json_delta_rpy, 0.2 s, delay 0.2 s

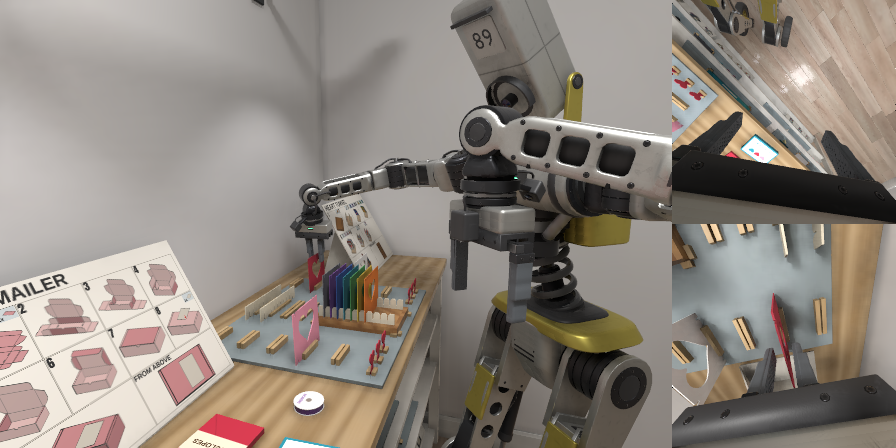R 369 -562 109, -9 -13 -99, 81 -59 0, 24. L 320 240 252, 0 0 -100, 0 100 0, 110. Base. Camera 639 680 441, -26 -95 -17, -96 27 -2

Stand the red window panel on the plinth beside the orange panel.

{"right": {"grip": 0.00}}
